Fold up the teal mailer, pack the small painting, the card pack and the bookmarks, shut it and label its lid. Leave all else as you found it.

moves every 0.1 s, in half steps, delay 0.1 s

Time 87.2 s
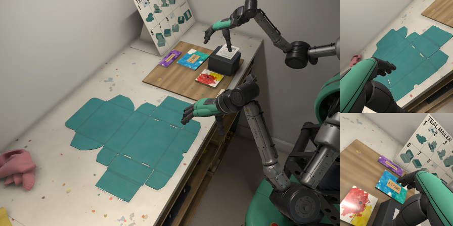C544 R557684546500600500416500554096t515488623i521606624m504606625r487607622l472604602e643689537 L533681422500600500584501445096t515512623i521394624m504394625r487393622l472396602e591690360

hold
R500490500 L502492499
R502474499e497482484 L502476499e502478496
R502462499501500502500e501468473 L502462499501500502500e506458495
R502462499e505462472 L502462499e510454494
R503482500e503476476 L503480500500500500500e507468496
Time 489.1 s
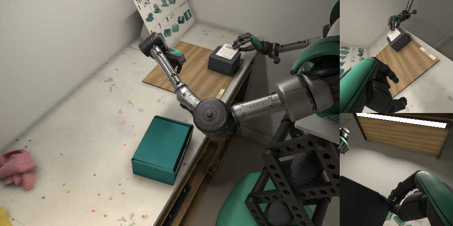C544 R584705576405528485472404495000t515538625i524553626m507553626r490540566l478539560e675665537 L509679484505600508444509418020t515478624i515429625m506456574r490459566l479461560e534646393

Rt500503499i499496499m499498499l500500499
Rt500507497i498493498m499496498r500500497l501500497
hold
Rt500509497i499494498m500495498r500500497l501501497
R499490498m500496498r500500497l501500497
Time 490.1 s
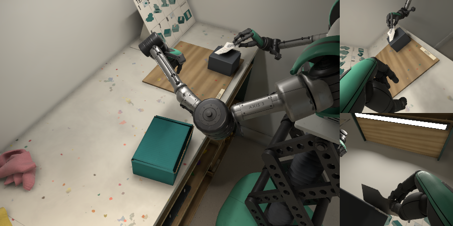C544 R584698575405528485472404495000t515540624i524550626m506551625r490540559l479540553e680662538 L509679484505600508444509418020t515478624i515429625m506456574r490459566l479461560e534646393

R498446494502500496500t501506498r499501499l500501499
R498444494t501505498i499497499m500497499r499501499l500501500
R499440496500500494500r500501500
R500432497501500492500l500500501
R500426497501500492500i499498499r500500501
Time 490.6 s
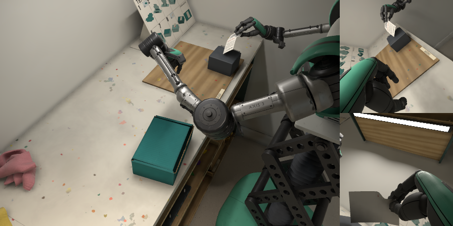C544 R583683574407533486468406494000t515540624i524550626m507551625r490542558l479541553e690652541 L509679484505600508444509418020t515478624i515429625m506456574r490459566l479461560e534646393

R502424499502498493500
R500448497502498496500
R499480498
R500498500500500500500t501505499
hold
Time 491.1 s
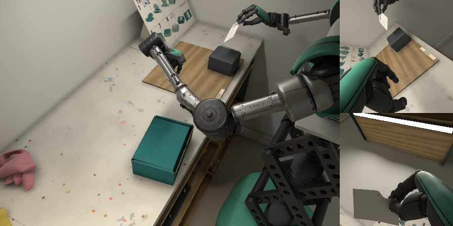C544 R583670573408537485463407493000t515540624i524551626m507551625r490542559l478541554e697638545 L509679484505600508444509418020t515478624i515429625m506456574r490459566l479461560e534646393

hold
Re497484508
Re492472515
Re489474515
Re490474513
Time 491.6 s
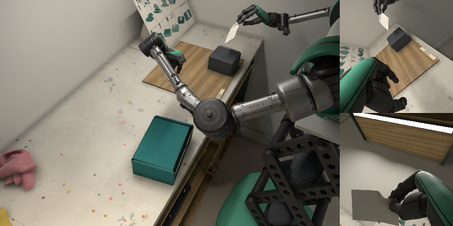C544 R583670573408537485463407493000t515540624i524551626m507551625r490542559l478541554e696635547 L509679484505600508444509418020t515478624i515429625m506456574r490459566l479461560e533646393

Re492474512
R500500500
Re492484507
R491500487504504499500 L500500497500496500500
R469498458514512498500 L500504487497484500500
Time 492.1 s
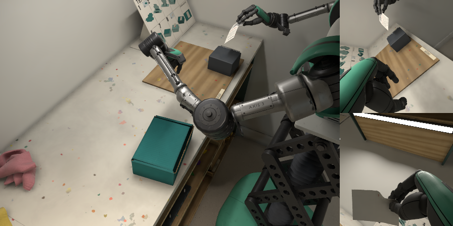C544 R582670573408538487463407492000t515540624i524551626m507551625r490542559l478541554e693628550 L509679484505600508445509417020t515478624i515429625m506456574r490459566l479461560e534646393

R452504428521516500500 L499508477494474502500
R445500421525518502500 L496506474494472502500
R445500421527520501500t501506498i499497499e499522496 L496504477496472501500
R444502422526520499500t501507498i499496499m499497498e492536494 L497506479496472501500
R444502422524518500500r500501499l500500499 L499506477494472502500
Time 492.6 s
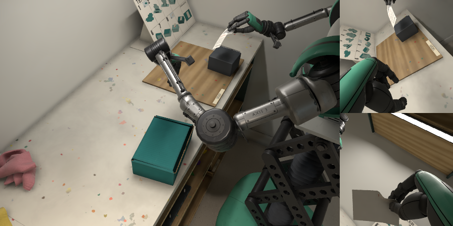C544 R567671553408538511460411479000t515540624i524551626m506551625r490542559l478541554e693633549 L508681478502600504468504406020t515478624i515429625m506456574r490459566l479461560e535647382

R444500422525518502500 L499506477494472502500
R445500421527520501500 L499506480496476501500
R444500419527520501500r500500499 L499502490498488501500
R442502420527520501500
R444502422525520502500e460616410
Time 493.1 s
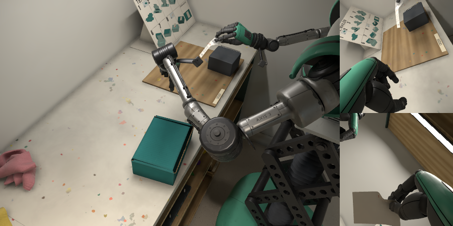C544 R551671533413532537455418465000t515540624i524550626m506551625r490542558l478541553e687660535 L508682474500600501483501401020t515478624i515429625m506456574r490459566l479461560e536647376

R445502423525518502500e452604401
R444504422526518499500e443590393
R444504422526520499500
R444504422525520502500
R442504423525520502500
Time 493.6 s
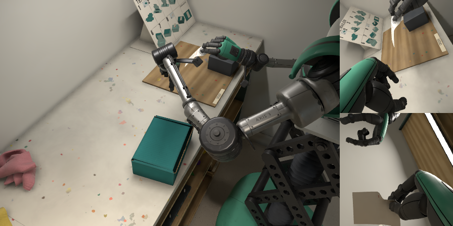C544 R537672515420522556449426456000t515540624i524550626m506551625r490542558l478541552e675680513 L508682474500600501483501401020t515478624i515429625m506456574r490459566l479461560e536647376

R442506423526518499500
R453504435521516500500
R476500465511508501500
R495500491
R503500500
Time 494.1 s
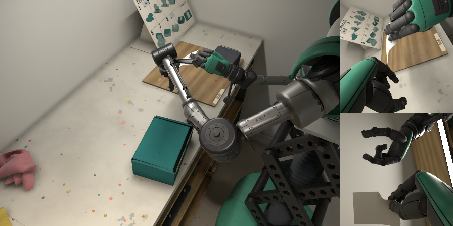C544 R526673501429511569443434451000t515540624i524550626m506551625r490542558l478541552e659686496 L508682474500600501483501401020t515478624i515429625m506456574r490459566l479461560e536647376

hold
hold
L499500498
hold
L500500497
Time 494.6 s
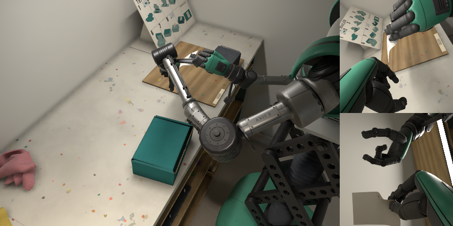C544 R526673501428511569443434451000t515540624i524550626m506551625r490542558l478541552e659686496 L508682474500600501483501401020t515478624i515429625m506456574r490459566l479461560e536647376

hold
L500500500
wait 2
B499502499
Rt500507497m500498499 B498506498
L502500499500498500500 B497511498
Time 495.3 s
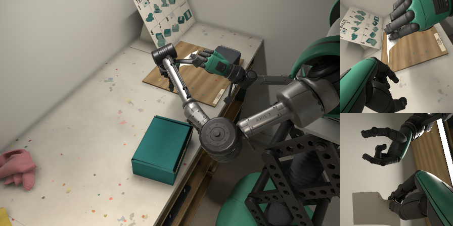C544 R526673501428511569443434451000t515540624i524550626m506551625r490542558l478541552e659686495 L508682474500600501483501401020t515478624i515429625m506456574r490459566l479461560e536647375

B495516497
L498500494500500500500 B493522495
B491527494
B490531493
B489534492
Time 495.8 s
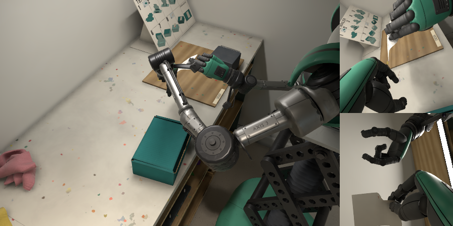C544 R524673491429511570442434452000t515540624i524550626m506551625r490542558l478541552e656686481 L505682464500600500482500402020t515478624i515429625m506456574r490459566l479461560e531647364

B488538491
B487541490
B487544490
B486546490
B485547489
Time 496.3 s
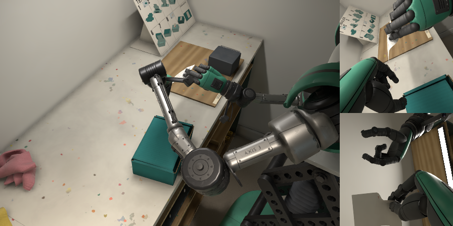C544 R520673472432511573440434454000t515540624i524550626m506551625r490542558l478541552e651686457 L500682446500600501478501402020t515478624i515429625m506456574r490459566l479461560e522647345

B485548489
B485549489
B485549489
L500500500 B485548489
B486546489
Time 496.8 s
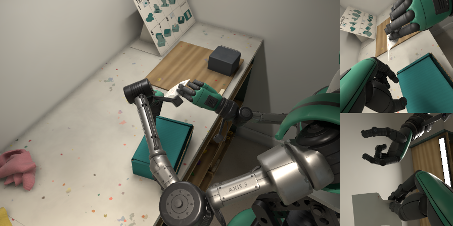C544 R513673450435511575438434457000t515540624i524550626m506551625r490542558l478541552e644686430 L492682425500600501474501403020t515478624i515429625m506456574r490459566l479461560e510647323

B486544490
B487542491
B488539491
B489535492
R500500503 B490531493
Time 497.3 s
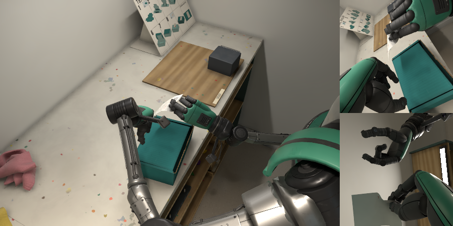C544 R507673432438511578437434459000t515540624i524550626m506551625r490542558l478541552e637686407 L485682407500600501471501404020t515478624i515429625m506456574r490459566l479461560e499647305

B492527494
B493523495
B494518496
B496513497
B498508498
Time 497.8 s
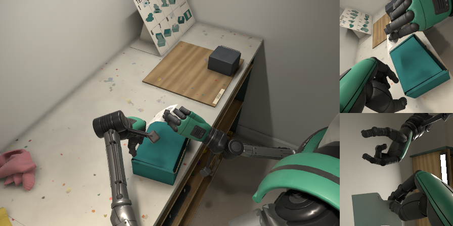C544 R503673421440511579436434460000t515540624i524550626m506551625r490542558l478541552e633686396 L481682397500600501469501405020t515478624i515429625m506456574r490459566l479461560e494647296

hold
hold
Rt500506498i499496498
hold
hold
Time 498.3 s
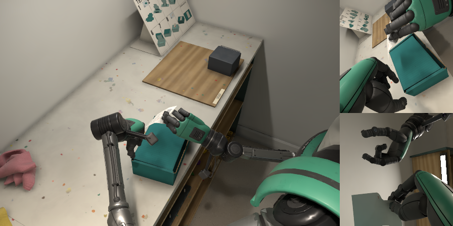C544 R503673421440511579436434460000t515540624i524550626m506551625r490542558l478541552e633686395 L480682397500600501468501405020t515478624i515429625m506456574r490459566l479461560e493647296

hold
hold
hold
R500518503500492500500 L506516529
R498536501498486501500 L508532556
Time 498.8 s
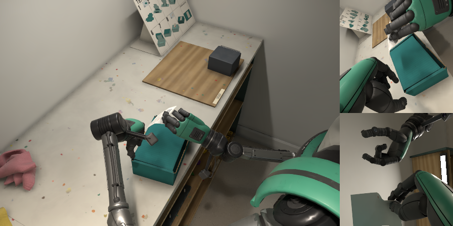C544 R502673421439511579436434460000t515540624i524550625m506551625r490542558l478541552e633686397 L480683397500600501469501405020t515478624i515429625m506456574r490459566l479461560e493648298

R498544507498484501500 L509538569
R497542508498482501500 L508534564
R497542505498482501500 L507522539
R498540504500484500500
R500524500
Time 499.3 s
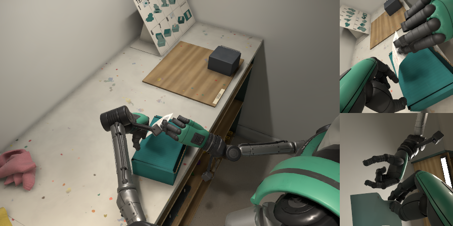C544 R501684422428511569443433452000t515540624i524550625m506551625r490542558l478541552e634683410 L483691411501600500468500405020t515478624i515429625m506456574r490459566l479461560e495651310

R500506500
L500498500500502500500
hold
hold
R499510498498500501500 L505506512
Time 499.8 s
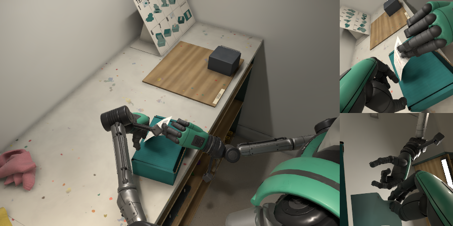C544 R501687422426511566445433450000t515540624i524550625m506551625r490542558l478541552e634681413 L483691411500600500468500405020t515478624i515429625m506456574r490459566l479461560e495651310

R497518497497504503500 L508510525
R499518496492512507500 L510512531
R506514495485520510500 L510512531
R510514494482524513500 L512512529
R512516492482524516500 L511510528
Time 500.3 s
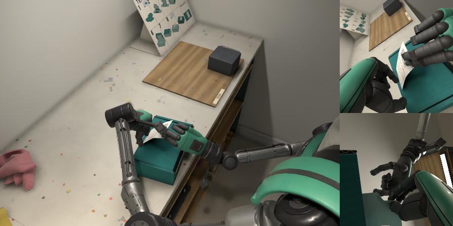C544 R502691421433512573445426461000t515540624i524550625m506551625r490542558l478541552e631684405 L485694418501600500468500405020t515478624i515429625m506456574r490459566l479461560e497652317

R509514492482524518500e478508459 L511510528
R508514493480522517500 L511512528
R509516495480520517500 L506508519
R509518495479518518500
R508518493479516521500
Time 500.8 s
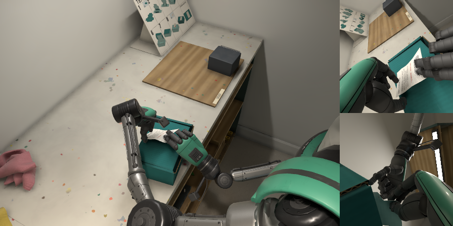C544 R505695420446516583453413487000t515540624i524550625m506551625r490542558l478541552e624686394 L487696424500600500468500405020t515478624i515429625m506456574r490459566l479461560e498652322

R508516493480516520500
R506510498488510510500
hold
hold
R500498500
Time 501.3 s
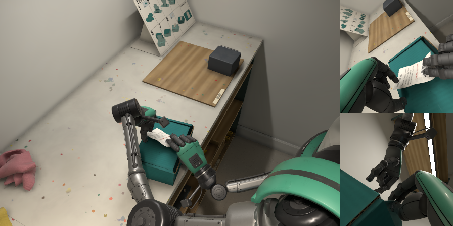C544 R507698419451520585463407501000t515540624i524550625m506551625r490542558l478541552e621686390 L487696424500600500468500405020t515478624i515429625m506456574r490459566l479461560e498652322

hold
hold
hold
R497500500
hold
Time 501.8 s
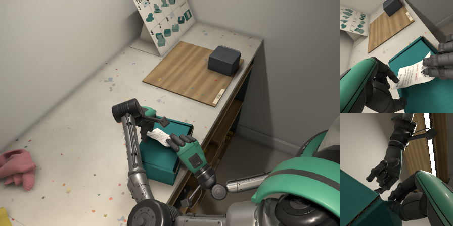C544 R507698419451520585462407501000t515540624i524550625m506551625r490542558l478541552e621686390 L487696424500600500468500405020t515478624i515429625m506456574r490459566l479461560e498652322

R500498500
hold
hold
hold
R500492500512492495500
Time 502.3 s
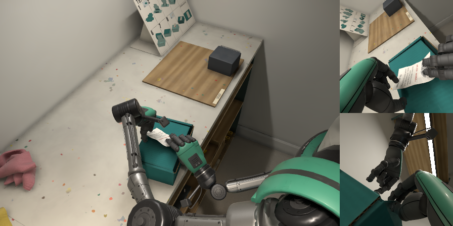C544 R506698419451520585462407501000t515540624i524550625m506551625r490542558l478541552e621686390 L487696424500600500468500405020t515478624i515429625m506456574r490459566l479461560e498652322

R502484499525484489500
R503482500529480488500
R503484503529480488500
R501490504531480490500e521490558
R500496503530478492500
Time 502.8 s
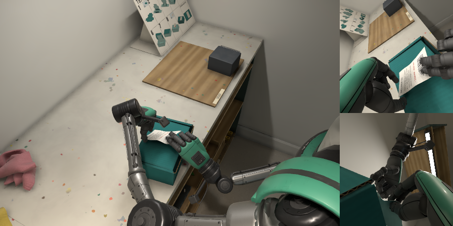C544 R506694419442508581456413477000t515540624i524550625m506551625r490542558l478541552e627686399 L488696424500600500468500405020t515478624i515429625m506456574r490459566l479461560e498652322

R500500506529478497500
R500504506527478498500
R500510506521482497500
R498514504513488500500
R498510501506494500500
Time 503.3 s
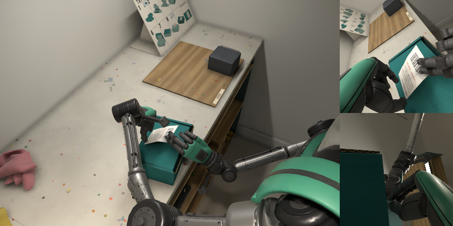C544 R506695420427492567459426447000t515540624i524550625m506551625r490542558l478541552e628681413 L487696424500600500468500405020t515478624i515429625m506456574r490459566l479461560e498652322

hold
hold
hold
R502504499501500502500 L506512516
R502510499503500503500 L510526531
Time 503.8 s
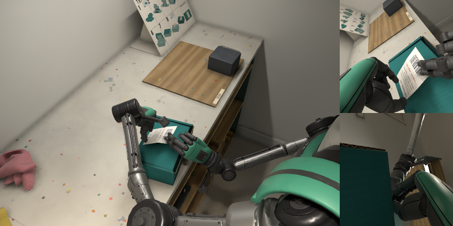C544 R505696420426490566460427445000t515540624i524550625m506551625r490542558l478541552e628681414 L487696424500600500468500405020t515478624i515429625m506456574r490459566l479461560e498652322

R501512502501500504500 L509530529
R501510502501500504500 L506526519
L503522510
R500500497 L503522503
L502520499
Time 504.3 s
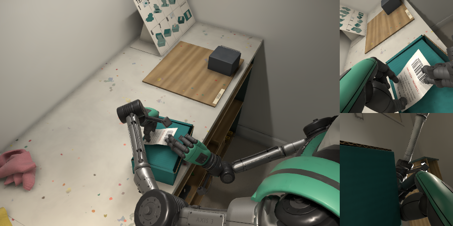C544 R506698420426487566463426444000t515540624i524550625m506551625r490542558l478541552e625681413 L489704430500600500468500405020t515478624i515429625m506456574r490459566l479461560e502654328

L500520500
hold
Rt500506499m500495498 L500514497t499499500i500499501
hold
hold
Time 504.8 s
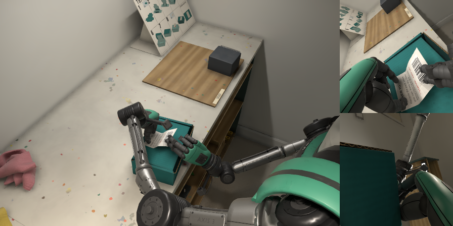C544 R506698419426487566463426444000t516540624i524549625m506552626r490542558l478541552e625681413 L490705431500600501468501405020t516479624i515430625m506456574r490459566l479461560e502654329

Rt499505498i499497499m500497498 Lt498498500
Rt500502499i500499500m500499499 Li500498500
Rt500499500i500501500m500501500
Rt500499500i500502500m500502500 Li500498500
R500500503t499498500i500503500m500502500 Lt498498500
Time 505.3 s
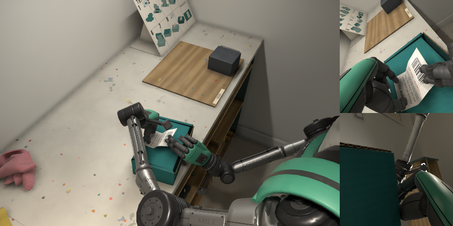C544 R506698419426487566463426444000t516539625i524549625m507552626r490542558l478541552e625681413 L490705430500600501468501405020t516478624i515429625m506456574r490459566l479461560e502654329

Rt499497500i500503500m500503500
Rt499494500i500507500m500507500r500500501l500500501 Li500498501
Rt499488499i500512500m500510499r500500503
Rt499488499r500500504l501497503 Lt497498500
Rt498488500r500500504l501498504
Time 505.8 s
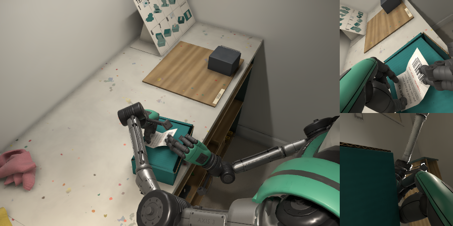C544 R506698419426487566463426443010t516534624i524558625m507560625r490542559l478541553e625681413 L490705430500600501468501405020t516478625i515429626m506456574r490459566l479461560e502654329

Rr500500502 Li500498500
Rr500500502
R501504502r500500502l500500502
R506502500t500498500
R510502499t500499500r500499501l500500502 Lt497499499
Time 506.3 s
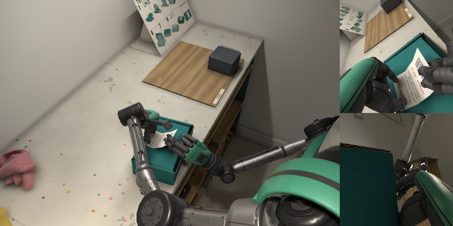C544 R506697419426487566463426444025t514524624i524564625m507564625r490542564l478539558e626681413 L490705430500600501468501405020t515477625i515428625m506456574r490459566l479461560e502654329

R511500498t501501500r500499501 L507512496
R511498498t501504500 L515510495
R513496497t501506500r500499501 L519510492t499499500
R517496496 L522510492t501500500
R522496492 L522510492t502500500
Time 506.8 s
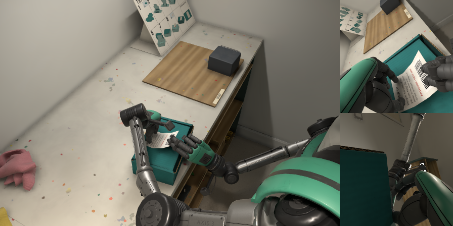C544 R509697419426487566462426444023t515527624i524564625m507564625r490541565l478539559e629682413 L492705430500600501468501405019t511477624i515428625m506456574r490459566l479461560e502655327

R528494492 L521508490t503501500
R536488493 L521508490t503501501
R547480494e547492515 L520510493t503501501i501500500
R558470497e558484522 L519510494
R566462507 L518512493t504501501i500501500
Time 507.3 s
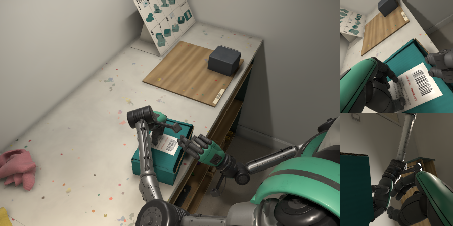C544 R520693416426487566462426444020t515529624i524564625m507564625r490540566l478539559e643680416 L497705428500600501468501405020t513477624i515428625m506456574r490459566l479461560e502657324

R572452520 L510512494
R567450526 Lt505501500i500501500
R540468519
R512490505 Lt505501500
L502512496t503500501
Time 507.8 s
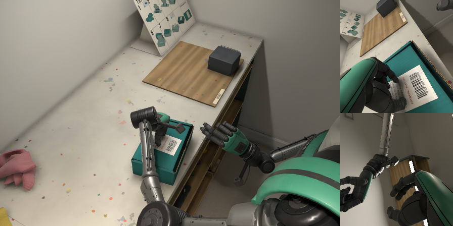C544 R535683420426488566462426444020t515529624i524564625m507564625r490540566l478539559e657673421 L499706428500600501468501405020t516478624i515428625m506456574r490459566l479461560e503657323

hold
R498500501 Lt500497500i500503500
Lt500493499i501508499m500500497r500500498l500500498
R500500503 Lr500500497l500500497
R500502506 Lt500495499i500505499m500500497
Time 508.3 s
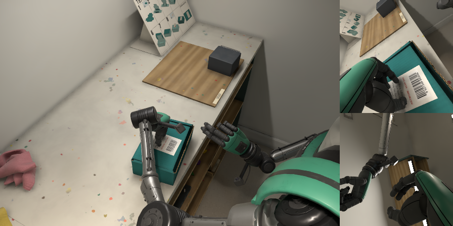C544 R535683420426487566463426444020t515529624i524564625m507564625r490540566l478539559e657673421 L499706428500600501468501405017t515477624i515432625m507456573r490459565l479461559e503657324

Lt501497499i500499500m500500497r500500497l500500497
Lt500503500i499494501m500500502r500500502l500500502
Li499493501m500501503r500500502
Lt500503501i499492501
L506510495i499492501m500500502r500500502
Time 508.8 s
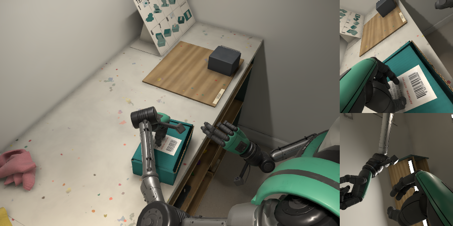C544 R535683421426487566463426444020t515529624i524564625m507564625r490540566l478539559e657673421 L499706428500600500468500405017t515477624i516433624m507457573r490460564l479461559e503657323

L518510490t501503501i499493501
L527512485i499495501
L533512483i500497501e497506479
L533512483t503502501
L531512484t504501500i501501500
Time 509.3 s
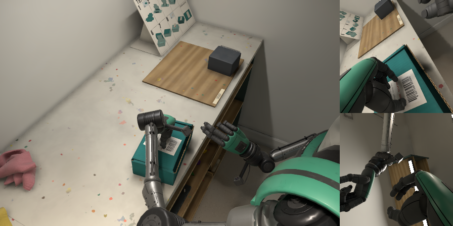C544 R535684421426487566463426444020t515529624i524564625m507564625r490540566l478539559e657673421 L505706425500600501468501405024t515479625i514424626m507457574r491460566l479461559e502658319

L531510484t502500500i501502500
L531510484t503499500i501503500
L524500488i501503500
L512482492i501503500
L502472499t499499500i500503500
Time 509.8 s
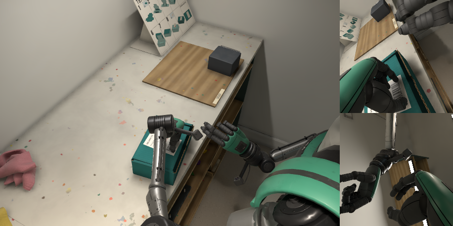C544 R535684421426487566463426444020t515529624i524564625m507564625r490540566l478539559e657673421 L511706422500600501468501405021t516478625i515427626m507457574r491460566l479461559e502660316

Li500501500
hold
hold
L464498513t500494500i500507500
L428498527t500489500i500513500
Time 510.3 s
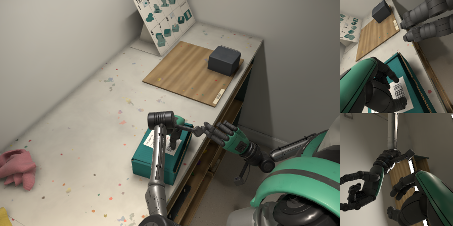C544 R535683421426487566463426444020t515529624i524564625m507564625r490540566l478539559e657673421 L508702423500600500468500405018t515476625i515430626m507457574r491460566l479461559e501658317

L415498533t500488500i501513500
L418502531t500490498i501511497m500500499r500500499
L436508523t500499499i500503499m499500500r499500500
L455514515t500498499i500504499
L478518508t501486495i502514495m500500498r500500498l500499499
